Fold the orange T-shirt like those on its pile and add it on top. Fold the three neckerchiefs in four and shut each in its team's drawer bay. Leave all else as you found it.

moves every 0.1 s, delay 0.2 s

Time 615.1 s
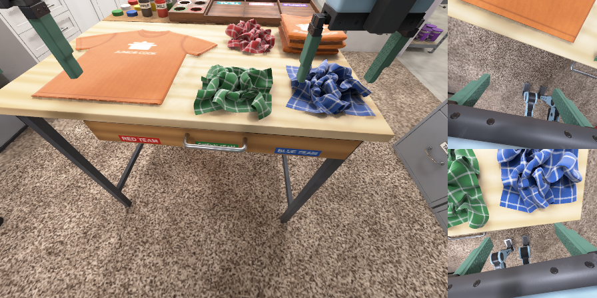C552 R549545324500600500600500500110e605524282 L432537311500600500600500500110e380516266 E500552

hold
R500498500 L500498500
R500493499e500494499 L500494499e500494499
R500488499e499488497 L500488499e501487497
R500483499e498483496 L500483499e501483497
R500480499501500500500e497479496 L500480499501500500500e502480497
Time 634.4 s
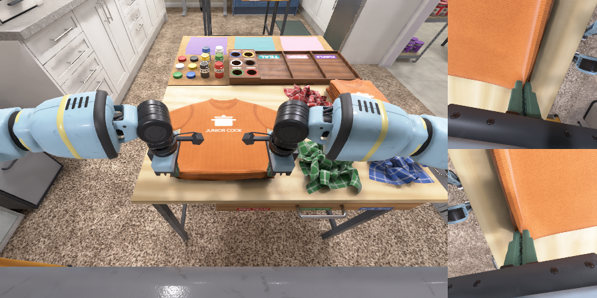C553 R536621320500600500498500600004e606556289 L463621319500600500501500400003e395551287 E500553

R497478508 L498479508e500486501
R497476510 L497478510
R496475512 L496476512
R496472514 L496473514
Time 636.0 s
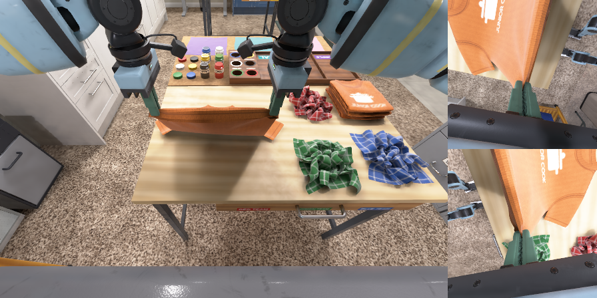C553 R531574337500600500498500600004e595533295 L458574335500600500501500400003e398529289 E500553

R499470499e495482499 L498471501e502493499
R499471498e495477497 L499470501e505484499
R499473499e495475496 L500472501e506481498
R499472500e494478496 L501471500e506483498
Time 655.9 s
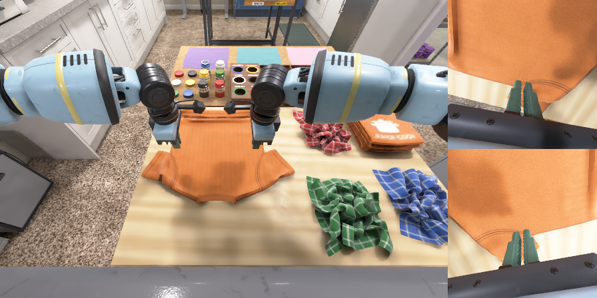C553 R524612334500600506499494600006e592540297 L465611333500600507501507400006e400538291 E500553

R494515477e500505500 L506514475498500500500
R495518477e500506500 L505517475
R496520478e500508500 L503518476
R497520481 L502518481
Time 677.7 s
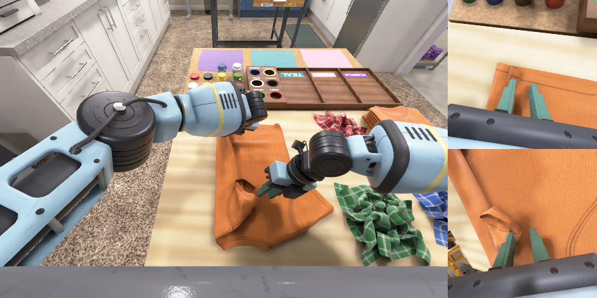C553 R530623302460592500592540501026e622553277 L509625369482585550598521501024e461553297 E500553

R504491499500500491500e492487510 L505493498498500494500
R499485499500500488500 L500487496495499494500
R494482498500500486500 L497483494494499494500
R491482498500500486495 L496481493494500494500
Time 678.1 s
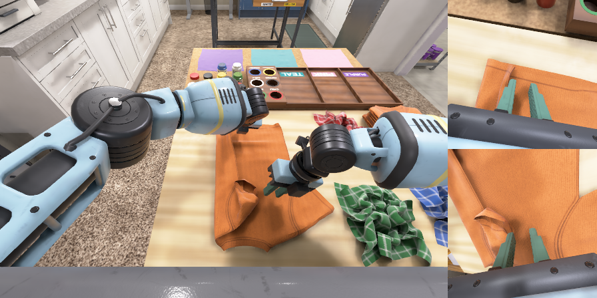C553 R533618301474597500597526500026e620547280 L512621367490588547599511501024e458550297 E500553

R488486499499500489500 L494483495495500496500
R486490499499500493490 L491486497496500497506
R482493499500500494500 L488488498496500498500
R477495498500500494494 L484488499496500498506
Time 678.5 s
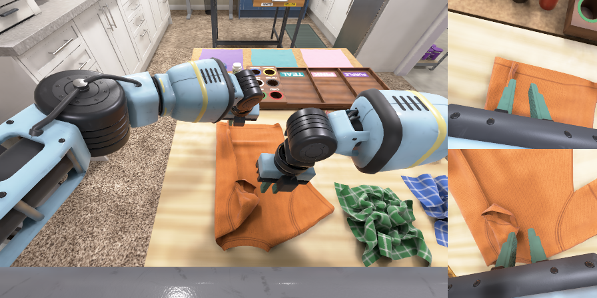C553 R528612301490599500599510500016e609542289 L509614365496591540600504501026e450545299 E500553

R473497498500500494500e463493518 L481490499496500498500
R473498499500500494500 L480492500496500498500
R482498499 L488495500
L496499500
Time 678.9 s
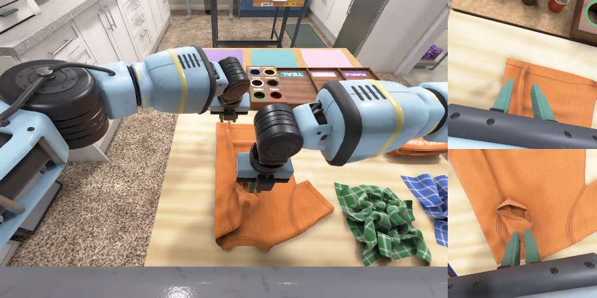C553 R517611300499600500600501500009e593540296 L501610365499594535600501501032e442543300 E500553

R501500500
hold
R499501500 L500501500500499500492
R489505499500500499500 L498507503500499499500
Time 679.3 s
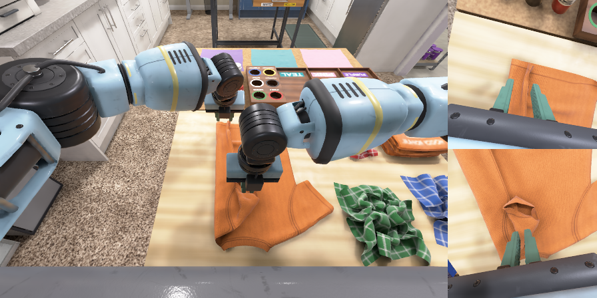C553 R516610300500600500600500500009e591540297 L500609365499594534600501500032e440542300 E500553

R478510499500500498500 L496515507501500498486
R474512498500500498500 L494518508502500498500
R477512497500500498503 L496517507502500498494
R484512498500500498503 L498515505502500497500e498507500
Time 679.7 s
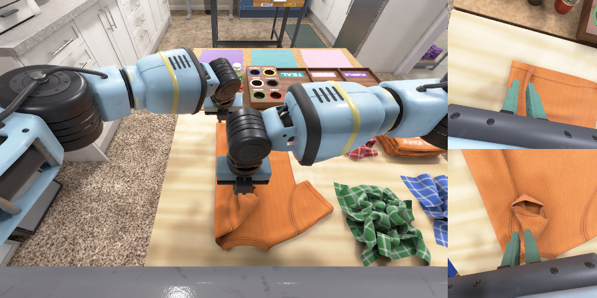C553 R508614299502600500600498500009e583543299 L499615367501593536600498501014e440546300 E500553

R490514499500500498497 L498516503e497506500
R495515499e490505501 L498515502501500498500e499507500
R499515499 L500514500e501508499
R501515501 L501510500
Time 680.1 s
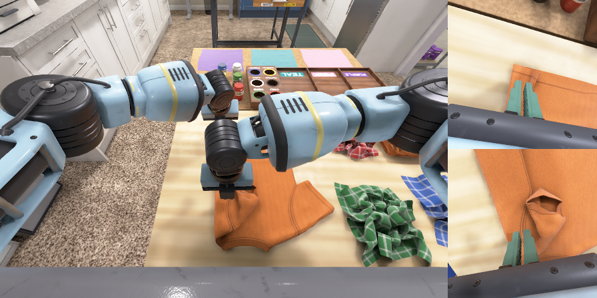C553 R503620298505600499600495500006e575546301 L498621368504593537600495501006e439549300 E500553

R501518500 L501513499
R500513500 L501508500
R500509500500500500511 L501507499500500500508
R501505500
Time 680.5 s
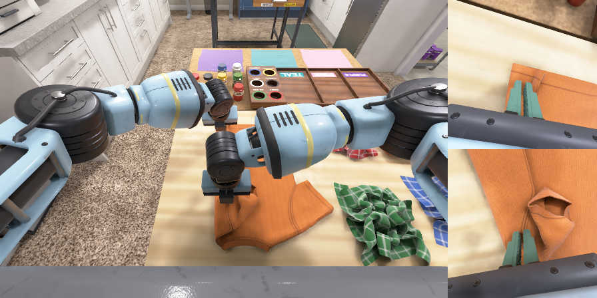C553 R503627299505600499600495500006e574550301 L498626369505593538600495501006e440552300 E500553

R502502499500500500517 L500502500500500500510
R503500499 L501501500
R504501500500500500511 L503501500500500500508
R506501501 L505501500
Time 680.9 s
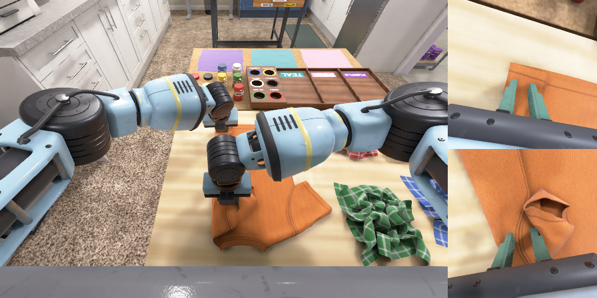C553 R504628299505600500600495500030e575550301 L498627369505592538600495501021e440553300 E500553

R507501500500500500512 L505501500500500500508
R508501500 L506500500
R508501500500500499512 L506500500500500500508
R509501500 L507501500
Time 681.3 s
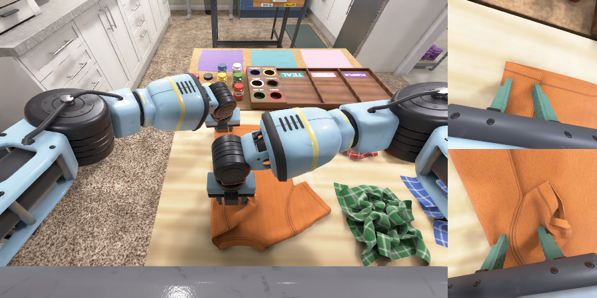C553 R507628299505600500600495500052e578550300 L501627369504592538600495501037e443553300 E500553

R510501500500500500512 L507501500500500500507
R511501500 L507501500
R510501499500500499511 L506501500500500500508
R510501500 L506500500
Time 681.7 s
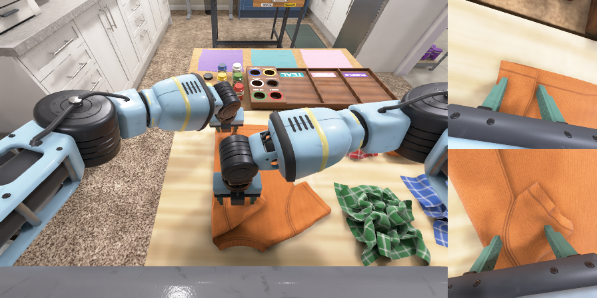C553 R511628299504600500600496500076e582550299 L504627369504592538600495501052e446554299 E500553

R509500500500500499512 L505501500500500500507
R508500500 L505501500
R507501500500500500511 L504500500500500500508
R506500500 L503500500
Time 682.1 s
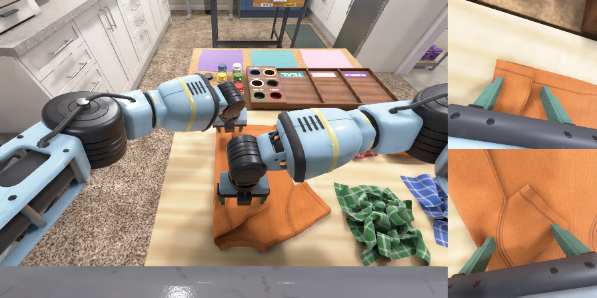C553 R514627299505600500600495500099e585549299 L506627368504592538600495501067e448554299 E500553

R506499500 L502500501
R505494500500500500500e505492499 L502496499500500501500
R504486501500500502500 L501489497500500502500
R502475501500500503500 L500481495500500503500
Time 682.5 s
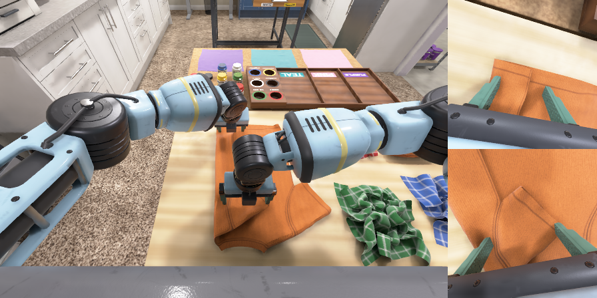C553 R517626298505600500600495500110e588548298 L507626368503593538600496501075e449554299 E500553

R502468500499500503500 L499477494500500504500
R501477499 L500483496
R500492499500500501500 L500493499
hold
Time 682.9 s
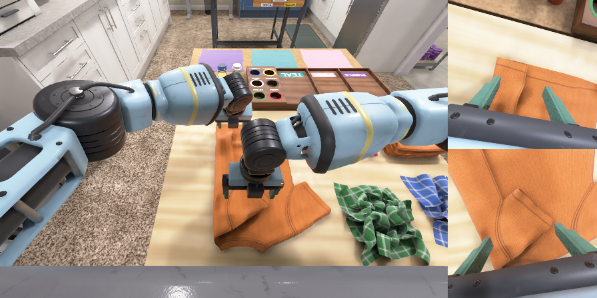C553 R518616299500600500600500500110e592542297 L507618366499592538600500501075e448549300 E500553

R500500501
R501500501500500500492 L499500499499500500497
R511496510 L487497489498500500500e481491503
R523492521501500500492 L471493478497500500496e460484504
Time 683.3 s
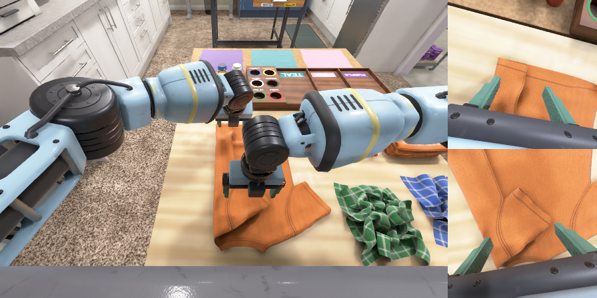C553 R518615299500600500600500500102e593542297 L507618366499593537600500501072e448549300 E500553

R528491525502500500500 L464491472496500500500e452483502
R528491525502500500491e522491489 L466491470495500500497e455485498
R527492523502500499500 L470492470494500500500
R525491524502500499492 L473489473495500500497
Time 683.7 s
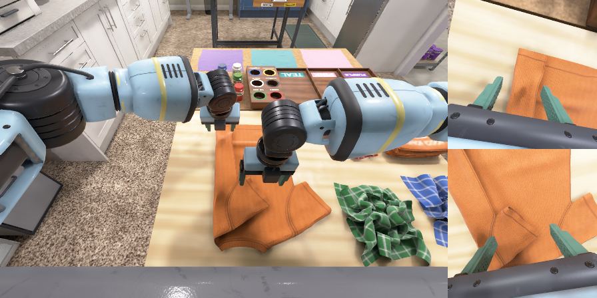C553 R527612307500600502600500500087e600540293 L495615356500594534600500501065e434543300 E500553

R523493523502500500500 L476493473495500500500
R520492523502500500492 L480493475495500500496
R517494523502500500500 L482494476494500500500
R514495523502500500491 L485495477494500500497e482492494
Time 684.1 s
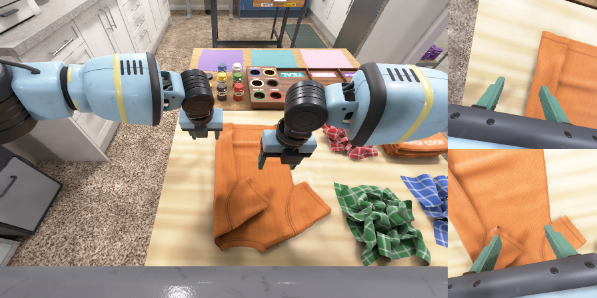C553 R539608319500600505600500500069e609537289 L483611343500597526600500501058e416538297 E500553

R510497522502500500500 L489496478495500501500
R506499522503500500500 L493498479495500501500
R503500521 L498500479496500500500
R500499520502500499495e492497505 L501500480497500500500
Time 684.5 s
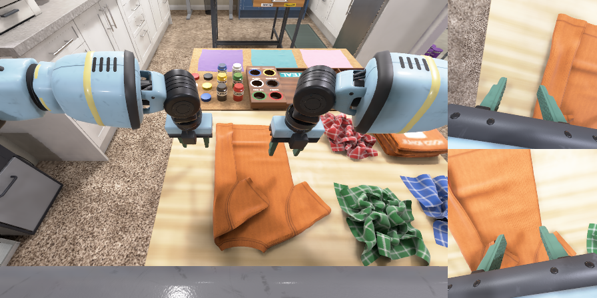C553 R543607329500600508600500501060e610538288 L478609333500598519600500501055e409536295 E500553

R499500519503500499500e492497505 L504500480497500500500
R499501519503500500500e492500505 L506500480497500500496
R499501519502500500500 L509501480498500500500
R497501519502500500494 L512500481498500500500
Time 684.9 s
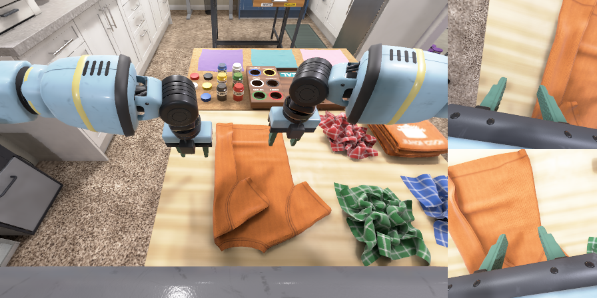C553 R543606336500599511600499501055e607537290 L480609325500599515600500501055e408536294 E500553

R496501520503500500500 L513501481497500500500
R495501520503500500500 L515500482497500500500
R494502519503500500500 L519501482498500500500e516498505
R494504518503500500495 L522502483498500500496e521499506
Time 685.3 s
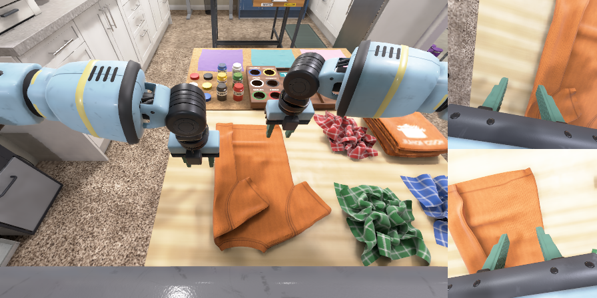C553 R541607346500599515600500501049e602538293 L486609316500599511600500501051e412536296 E500553

R493505518 L525503483497500500500e523502506
R490505518502500500500 L528502483
R488505518503500500500 L531503483498500500500
R488506517503500500494 L533505483497500500500
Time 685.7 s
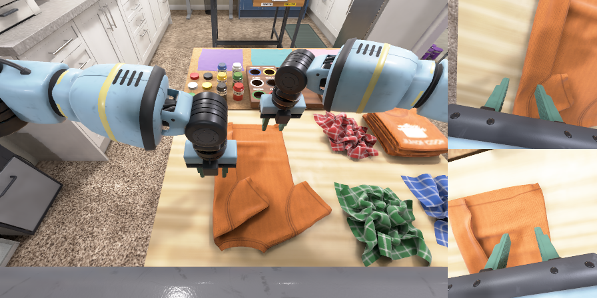C553 R538609354500598518600500501044e596540295 L497610308500600508600500501047e422536298 E500553

R485505516503500501500 L536505484497500500500
R483506514503500500500e480503507 L539504484498500500496e538504502
R481507514503500500500e477503507 L543504485498500499500e543504500
R479507515503500500494e475505506 L547505485498500499500
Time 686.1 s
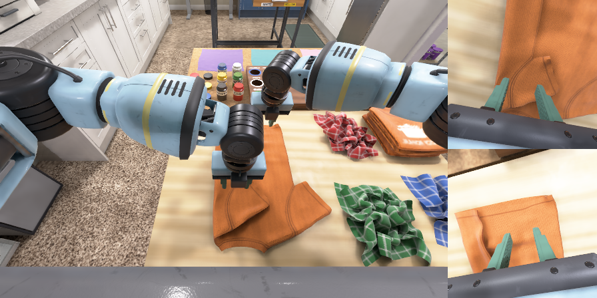C553 R531611361500598522600500500038e587542298 L513611301499600504600501501043e438539300 E500553

R477509514e472508506 L550507486498500500500
R475510512502500500500e471509505 L550508487498500500500
R482507508502500500500 L534506491
R492501504 L513501497500500499503
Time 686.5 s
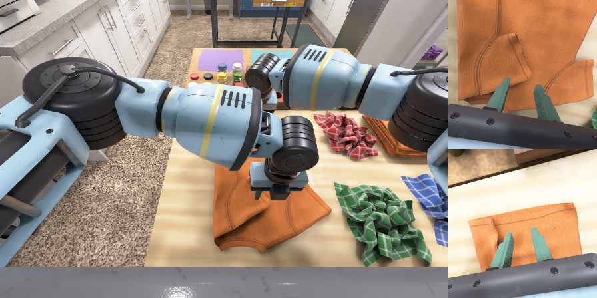C553 R521615367500597524600500500032e575545301 L534614295499600500600501501043e459543298 E500553

hold
hold
L500500501500500500496
R501500500
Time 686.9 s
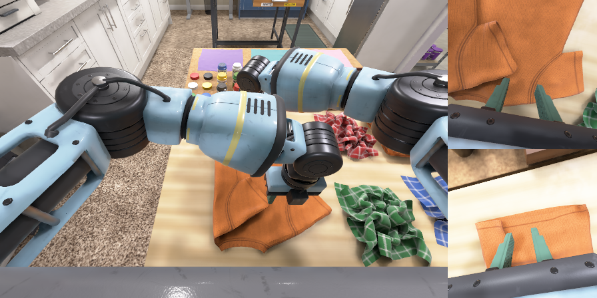C553 R519616368500597526600500500032e573546301 L537615294500600500600500501046e462544297 E500553

hold
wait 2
B500497500
B500491500
B500484499
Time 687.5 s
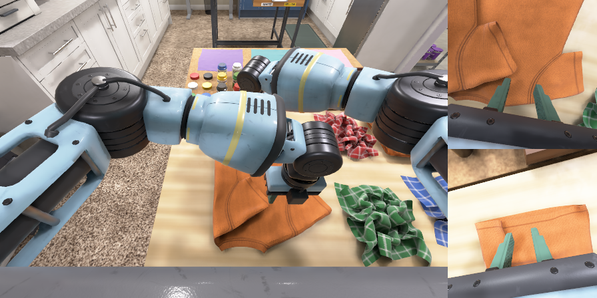C553 R519616368500597526600500500032e573546301 L537615295500600500600500501042e462544297 E500553

B500477499
B500472499
B500469499
B500467499
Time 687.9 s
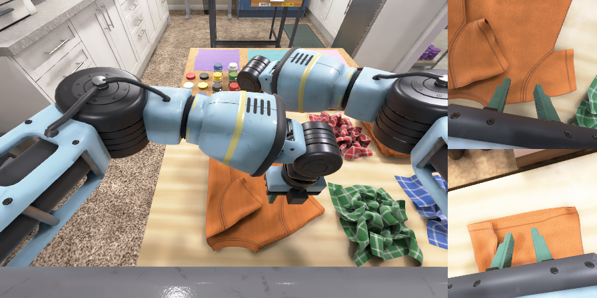C553 R519616368500597526600500500032e575546301 L537615295500600500600500501042e464544297 E500553

B500468499
B500470499
B500474499
B500480499
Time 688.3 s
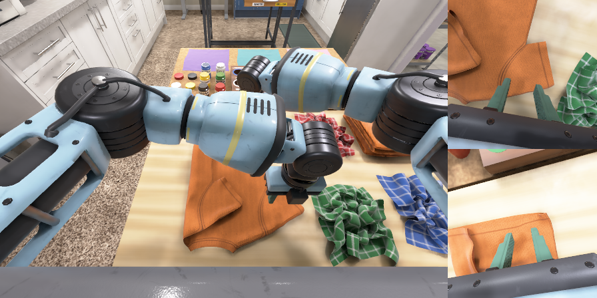C553 R519616368500597526600500500032e574546301 L537615295500600500600500501042e463544297 E500553

B500486499
hold
hold
hold
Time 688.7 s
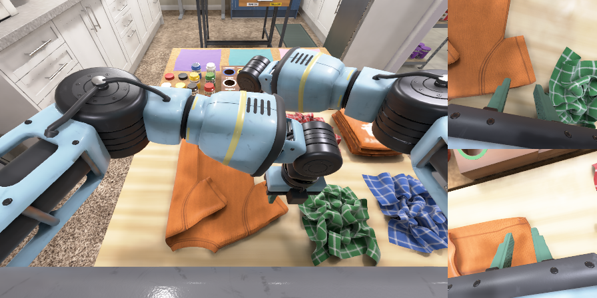C553 R519616368500597526600500500032e573546301 L537615295500600500600500501042e462544297 E500553

hold
hold
R500509500 L500511500
R497517500 L499521500
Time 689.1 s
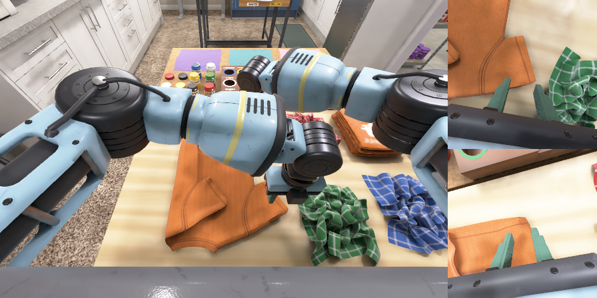C553 R519616368500597526600500500032e573546301 L537615295500600500600500501042e462544297 E500553

R497519501500499500500 L499522501
R498516502 L499518501
R499514501 L499515499
R500511500 L499513499
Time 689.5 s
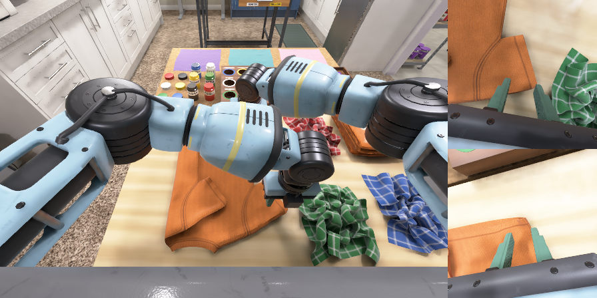C553 R519621368500597526600500501032e572549301 L537622295500600500600500501042e462548296 E500553

R500509500 L500511500
R500509500 L500509501
R500507500 L500506500
R500505500 L500505500
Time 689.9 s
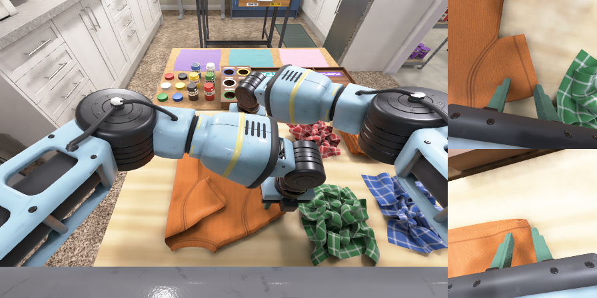C553 R518626368500597526600500501032e570553301 L537628295500600500600500501042e463552296 E500553

hold
R500504500
R500504500500500500497 L500505500500500500495
hold
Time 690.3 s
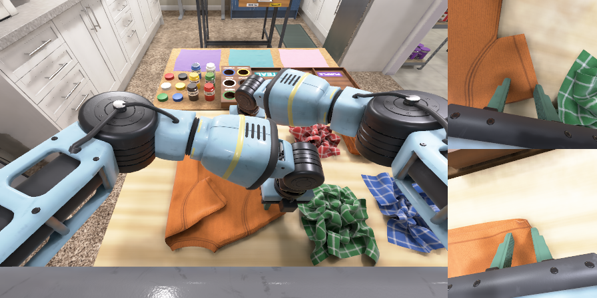C553 R518628369500597526600500501032e570554301 L537628295500600500600500501042e463552296 E500553

R501504500500500500497
hold
R501504500499500500497 L500504500500500501494
hold
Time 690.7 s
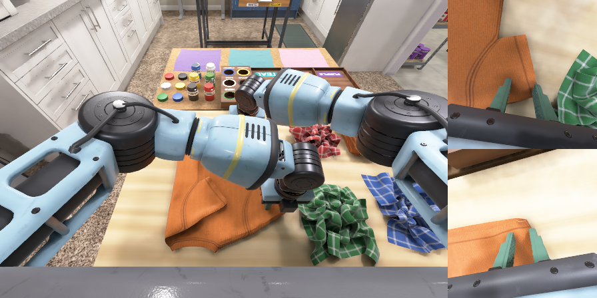C553 R518628369499596527600501501026e570554301 L537628295500600501600500501037e463552296 E500553

R500504500500500499497 L499504500500500500495
R500504500500500499500 L497504500
R499504500499500500496 L496504501499500500494
L496505501
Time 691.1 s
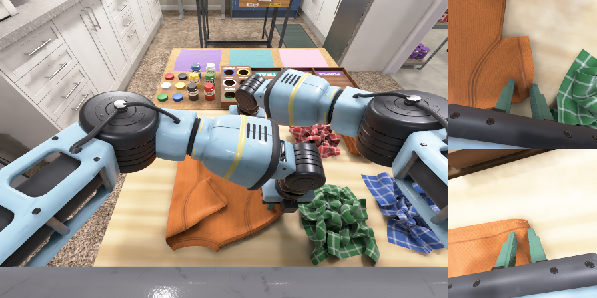C553 R518628369499596527600500501021e570554301 L537628295500600501600500501027e463552296 E500553

R499504500500500500495 L497505501500500501494
R498504500 L496504501e499498501
R498504500500500499497e496499500 L495504500500500500494e498498501
R497505499 L494504500
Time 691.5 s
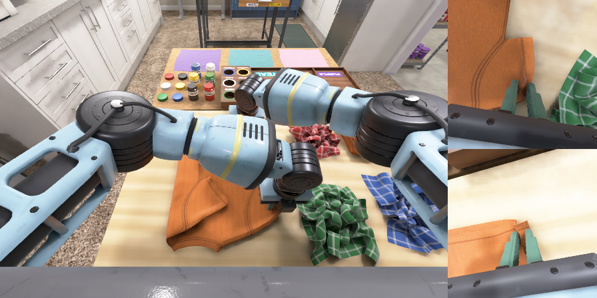C553 R518628369499596526600501501012e569554301 L536628295500600500600500501016e462552296 E500553

R497505500499500500497 L495505501500500501497
R497505499 L494504501
R496504500 L494504501
R495505500 L493504501
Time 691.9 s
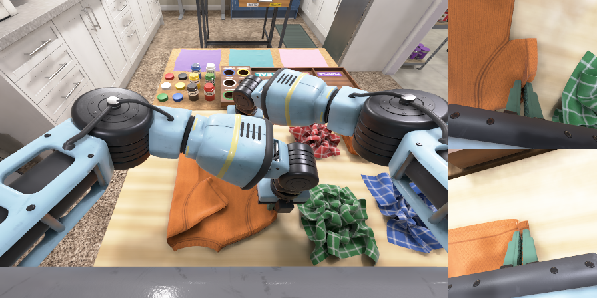C553 R516628369499597526600500501004e568554301 L535628295500600501600500501007e461551297 E500553

R496505500 L493504500
R497505499 L495504500
hold
L497504501
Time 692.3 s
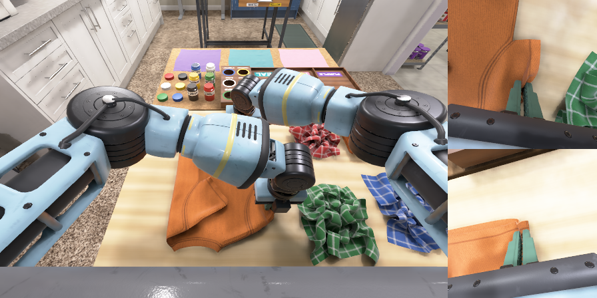C553 R515628369499597526600500501004e567554301 L533628295500600501600500501007e459551298 E500553

hold
R499504499 L497502501499499500500
R499500499501500499500 L496493501499499499500
R498495500502500498500 L494482501500500498495
R496491499502499498500 L492475500500500497500
